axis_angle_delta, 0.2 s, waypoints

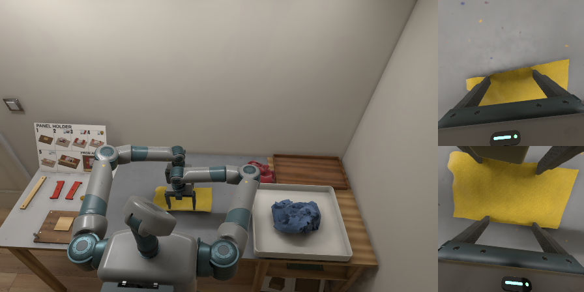R 495 -10 41, 0 -1 -100, 2 -100 1, 120. L 635 15 40, 0 0 -100, 0 -100 0, 120. Base. Camera -354 -232 1349, 71 2 -70, 5 -100 2

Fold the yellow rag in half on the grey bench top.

right position: 0.1 1.4 -2.3; rotation: 0.26 -0.28 0.93 1.2
left position: 0.2 -1.0 -2.3; rotation: -0.01 0.02 1.00 2.4
base: 0.0 0.0 0.0
